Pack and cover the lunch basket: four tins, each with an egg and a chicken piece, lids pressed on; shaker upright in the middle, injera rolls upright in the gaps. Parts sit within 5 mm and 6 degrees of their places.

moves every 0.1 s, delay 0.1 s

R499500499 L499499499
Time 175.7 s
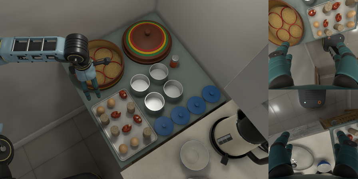C566 R481699236500600500475500597112t519434631i519566631m481566631r481434631e495675167 L459694344500600500525500403112t519566631i519434631m481434631r481566631e382640336

B501503495
B502511482
B505521465
B508531449
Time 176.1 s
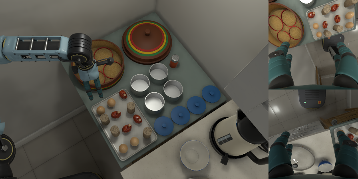C566 R482699235500600500479500598112t519434631i519566631m481566631r481434631e494675167 L463693344500600500522500402112t519566631i519434631m481434631r481566631e385640338

B510538438
B510541433
B510540434
R498499497 B510536439
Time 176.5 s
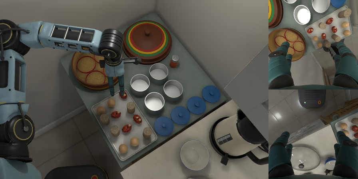C566 R486700237500600500497500600112t519434631i519566631m481566631r481434631e486675167 L487694348500600499504499400112t519566631i519434631m481434631r481566631e407640354

B508530450
B505521465
B502510483
hold
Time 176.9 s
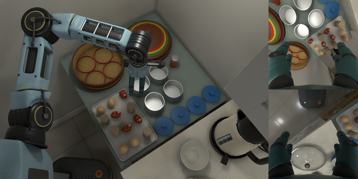C566 R489700237500600500510500600112t519434631i519566631m481566631r481434631e479675167 L505694346499600500490500400112t519566631i519434631m481434631r481566631e429640364

hold
hold
hold
L500501501
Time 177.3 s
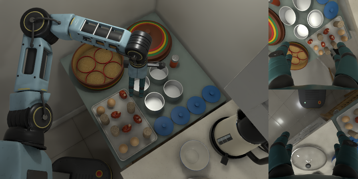C566 R488699236500600500510500600112t519434631i519566631m481566631r481434631e478675167 L504693346500600500490500400112t519566631i519434631m481434631r481566631e430640364

hold
hold
hold
hold
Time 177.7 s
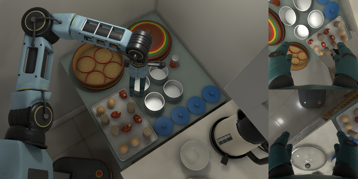C566 R489699237500600500510500600112t519434631i519566631m481566631r481434631e479675167 L504694346500600500490500400112t519566631i519434631m481434631r481566631e430640364

hold
hold
L506514497500489500500t500498501i500502501m500502501r500498501
L514529495500476500500t500491503i500514504m500514504r500486504
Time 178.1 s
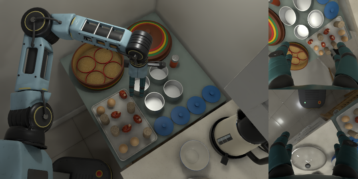C566 R489699237500600500510500600112t519434631i519566631m481566631r481434631e478675167 L504694346500600500490500400112t519566631i519434631m481434631r481566631e430640364

L520543493500461500500t500496500i500504500m500504500r500496500
L524548493500451499500t500491502i500515503m500515503r500485503
L524549493501445499500t500502498i500496498m500496498r500504498
L524549492501443499500t500493501i500512502m500512502r500488502
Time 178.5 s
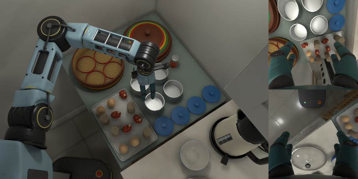C566 R489699236500600500510500600112t519434631i519566631m481566631r481434631e478675167 L510705344499600499527500404100t519559633i519443633m481443633r481557633e437651365

L523549492501443500500t500504498i500493497m500493497r500507497
L524550491501444499500
L523548491501451499500
L521543492501461499500
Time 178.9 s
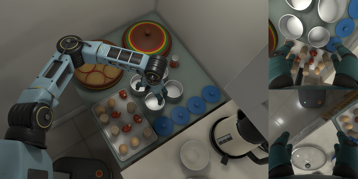C566 R489699237500600500510500600112t519434631i519566631m481566631r481434631e478675167 L520724342499600499585500447104t519561631i519441632m481441632r481559632e445672362

L514528494501476499500
L507514496501488499500i500499500m500499500r500501500
L501504498
hold
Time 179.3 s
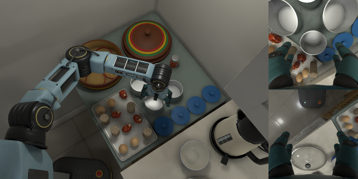C566 R489699237500600500510500600112t519434631i519566631m481566631r481434631e478675167 L524734341499600499596500472107t519562631i519438631m481438631r481562631e450681357

hold
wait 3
L498498499
hold
hold
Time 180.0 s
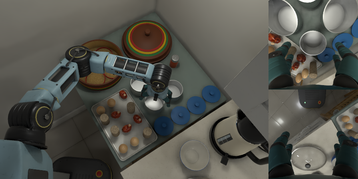C566 R489699237500600500510500600112t519434631i519566631m481566631r481434631e478675167 L524734340500600500596500473107t519562631i519438631m481438631r481562631e449681357

hold
L499511499
L499523499
L498531499
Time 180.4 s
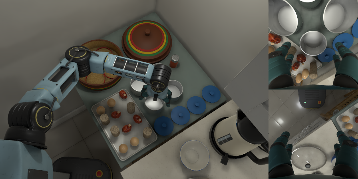C566 R489699237500600500510500600112t519434631i519566631m481566631r481434631e478675167 L524736340500600500596500473108t519562631i519438631m481438631r481562631e449681357

L498531499
L498526499
L499519499
L499510499
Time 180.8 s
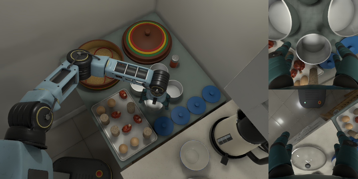C566 R489699237500600500510500600112t519434631i519566631m481566631r481434631e478675167 L524746340500600500596500473107t519562631i519438631m481438631r481562631e449684356

hold
hold
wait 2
L499500499t500488500i500512500m500512500r500488500
L499501499
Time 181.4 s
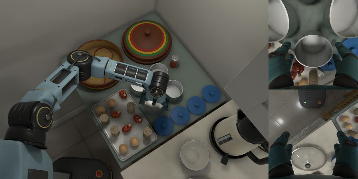C566 R489699237500600500510500600112t519434631i519566631m481566631r481434631e478675167 L524748340500600500596500473107t519562631i519438631m481438631r481562631e449685356

Lt500489500i500512500m500511500r500489500
Lt500495500i500511500m500511500r500489500
Lt500495500i500505500m500505500r500496500
Lt500501500i500499500m500504500r500501500
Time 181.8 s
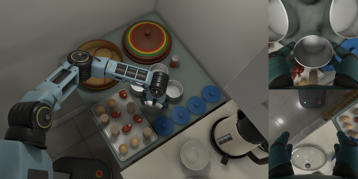C566 R489699237500600500510500600112t519434631i519566631m481566631r481434631e478675167 L524748340500600500596500473082t519549631i519451631m481451631r481549631e449686355

Lt500495500i500507500m500506500r500493500
Lt500490500i500517500m500515500r500483500
Lt500485500i500524499m500522499r500476499
hold
L499492499
L499482499
L498463501
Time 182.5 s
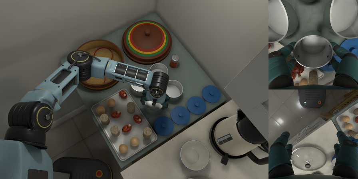C566 R489699237500600500510500600112t519434631i519566631m481566631r481434631e478675167 L524748340500600500596500473078t519547631i519453631m481454631r481547631e449686356

L495444503
L485436514500499500500
L469442531
L457459543
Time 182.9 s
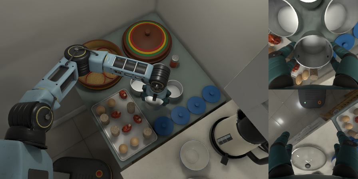C566 R489699237500600500510500600112t519434631i519566631m481566631r481434631e478675167 L523733342501600500596500473078t519547631i519453631m481454631r481547631e448679359

L452475548e465387513
L451486549
L447492554
L443496561500498500500
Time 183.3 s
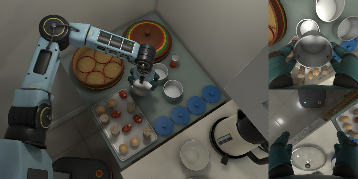C566 R488699237500600500510500600112t519434631i519566631m481566631r481434631e478675167 L509723357500600500596500473078t519547631i519453631m481454631r481547631e436646365

L439497565
L438499566500498501500
L438499565
L438500563
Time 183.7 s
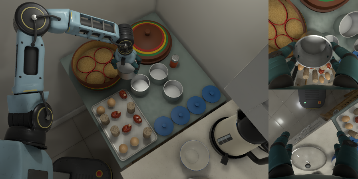C566 R489699236500600500510500600112t519434631i519566631m481566631r481434631e479675167 L490722378501600500597499474078t519547631i519453631m481454631r481547631e425629361

L439501562501499501500
L441504560
L449510552
L460515540
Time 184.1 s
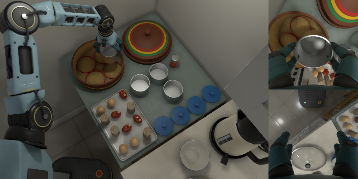C566 R489699237500600500510500600112t519434631i519566631m481566631r481434631e478675167 L470723400500600499597499475078t519547631i519453631m481454631r481547631e418628360

L476513524
L489507510
L496502502
hold
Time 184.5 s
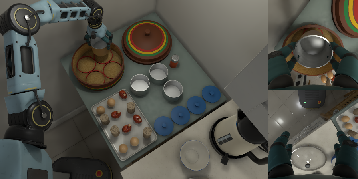C566 R489699237500600500510500600112t519434631i519566631m481566631r481434631e478675167 L460727410500600499597500475078t519547631i519453631m481454631r481547631e417632362

hold
hold
L500513499
L500527499
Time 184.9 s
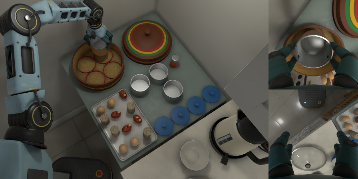C566 R489699236500600500510500600112t519434631i519566631m481566631r481434631e478675167 L460728411500600500597500475078t519547631i519453631m481454631r481547631e417632362

L500538498
L500540499
L499532498
L499523498
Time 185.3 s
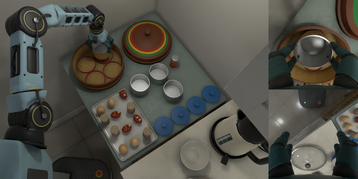C566 R489699237500600500510500600112t519434631i519566631m481566631r481434631e478675167 L460737411499600500597500475078t519547631i519453631m481454631r481547631e420638364

L499515498
L499511499
hold
hold
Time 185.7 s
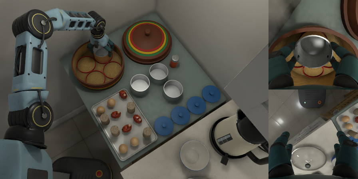C566 R489699237500600500510500600112t519434631i519566631m481566631r481434631e478675167 L460745411499600500597500475078t519547631i519453631m481454631r481547631e422642365

L499500499
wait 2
Lt499493500i501511500m501511500r501489500
L499499499t500501500i500501500m500501500r500501500
L499498499t500502500i500498500m500498500r500502500
L499497499t500504500i500496500m500496500r500504500
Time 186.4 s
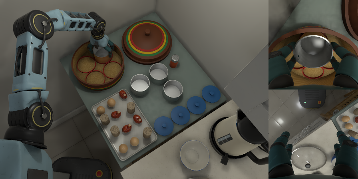C566 R489699237500600500510500600112t519434631i519566631m481566631r481434631e478675167 L460747411500600500597500475079t519547631i519452631m481453631r481548631e423642365

L499492499t500510500i500490500m500490500r500509500
L500486498i500490500m500490500r500510500
L503472494t499505500i500495500m500494500r500506500
L510461488r500502500
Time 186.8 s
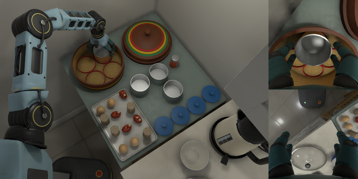C566 R489699237500600500510500600112t519434631i519566631m481566631r481434631e478675167 L460744411499600500597501475098t519557631i519443631m481444631r481557631e422641365

L525459474e492479493
L540465460
L552478449500501500500
L558490444
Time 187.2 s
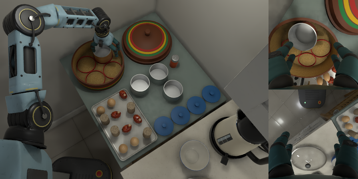C566 R489699236500600500510500600112t519434631i519566631m481566631r481434631e478675167 L467733404500600501597500475099t518557631i519443631m481443631r481558631e419634362

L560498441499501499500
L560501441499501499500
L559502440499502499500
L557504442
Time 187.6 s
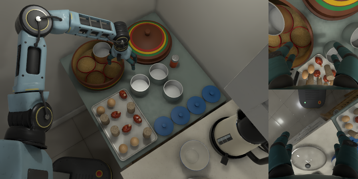C566 R489699237500600500510500600112t519434631i519566631m481566631r481434631e479675167 L487731385499600501597501474098t518557631i519443631m481443631r481558631e426635363

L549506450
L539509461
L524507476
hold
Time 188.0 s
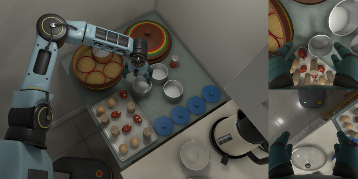C566 R489699236500600500510500600112t519434631i519566631m481566631r481434631e479675167 L505733367499600500596501473098t518557631i519443631m481443631r481558631e434648365

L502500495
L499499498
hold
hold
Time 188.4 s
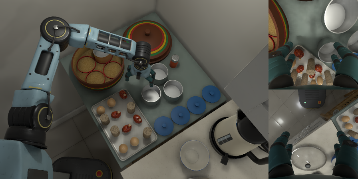C566 R489699237500600500510500600112t519434631i519566631m481566631r481434631e479675167 L508734364500600500596500473098t518557631i519443631m481443631r481558631e436652366

hold
L512499486500515500500t500505500i500495500m500495500r500504500
L524499474500530500500
L533499464500541500500
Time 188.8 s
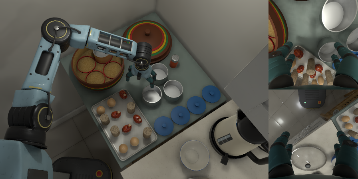C566 R489699237500600500510500600112t519434631i519566631m481566631r481434631e479675167 L510734362500600500594500465104t518560631i519440631m481440631r481560631e436653366

L533499464500541500500
L524499473500529499500
L512498485500515499500
hold
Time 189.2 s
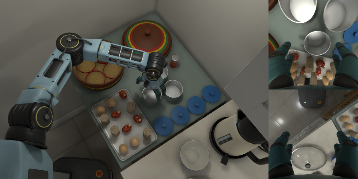C566 R489699236500600500510500600112t519434631i519566631m481566631r481434631e479675167 L520734352499600500571500430109t518563631i519438631m481438631r481562631e444669363

hold
hold
hold
L500512498
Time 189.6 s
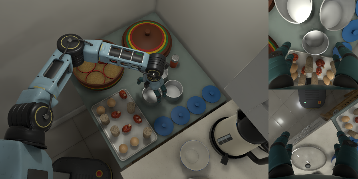C566 R489699237500600500510500600112t519434631i519566631m481566631r481434631e479675167 L520733351500600500570500428109t518563631i519438631m481438631r481562631e445670362

L502524496
L502532496
L501532496
L500527497
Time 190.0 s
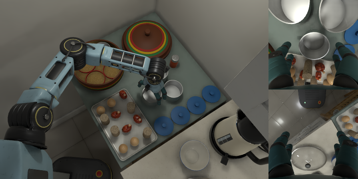C566 R489699237500600500510500600112t519434631i519566631m481566631r481434631e479675167 L521741350500600500570500429109t518563631i519438631m481438631r481562631e446674361

L499519498
L499510499
hold
hold
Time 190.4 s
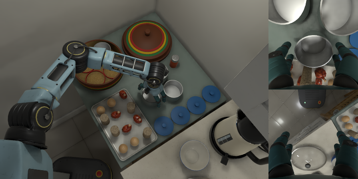C566 R489699237500600500510500600112t519434631i519566631m481566631r481434631e479675167 L521748350500600500570500429109t518563631i519438631m481438631r481562631e447677360

hold
L499500499t500494500i500506500m500506500r500494500
Lt500488500i500512500m500512500r500488500
L499500498t500488500i500512500m500511500r500488500
Lt500488500i500511500m500511500r500489500
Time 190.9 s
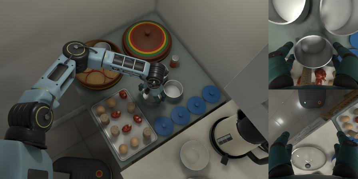C566 R489699237500600500510500600112t519434631i519566631m481566631r481434631e479675167 L522748350500600500570500429092t518554631i519446631m481446631r481554631e447677360

Lt500499500i500501500m500501500r500499500
Lt500496500i500507500m500507500r500493500
Lt500491500i500515500m500514500r500486500
Lt500485500i500523500m500522500r500478500
Li500521500
hold
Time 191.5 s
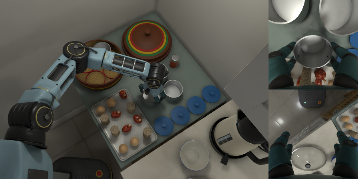C566 R489699237500600500510500600112t519434631i519566631m481566631r481434631e479675167 L522748350500600500570500429078t519547631i519452631m481453632r481546632e447678360

L499493500
L499482500
L493465502500499500500
L481449505500496500500
L463447512500492500500
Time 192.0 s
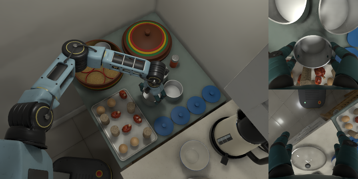C566 R489699237500600500510500600112t519434631i519566631m481566631r481434631e479675167 L521744350500600500570500429078t519546631i519452631m481453632r481546632e446675361

L442457519500488500500e459406513
L426473524500484501500e456395500
L417486528500480501500
L414494530499478501500
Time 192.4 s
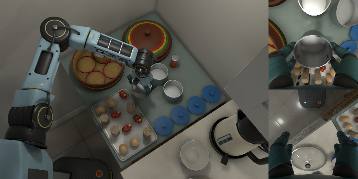C566 R489699237500600500510500600112t519434631i519566631m481566631r481434631e479675167 L506729356501600501578500437078t519546631i519452631m481453632r481546632e434647365

L414497530499478501500
L414498530499478501500
L414498530500480501500
L420498528500482501500
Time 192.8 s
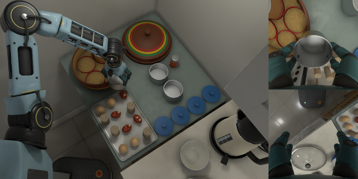C566 R489699236500600500510500600112t519434631i519566631m481566631r481434631e479675167 L478728366501600500591499458078t519546631i519452631m481453632r481546632e419624358

L430498524500487501500
L449499516500491501500
L470499509
hold
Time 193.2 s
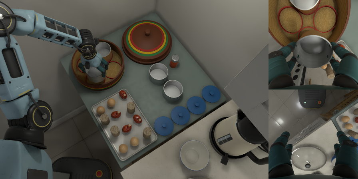C566 R489699237500600500510500600112t519434631i519566631m481566631r481434631e479675167 L455728375501600500597499474078t519546631i519452631m481453632r481546632e407617351

hold
hold
hold
L498512499
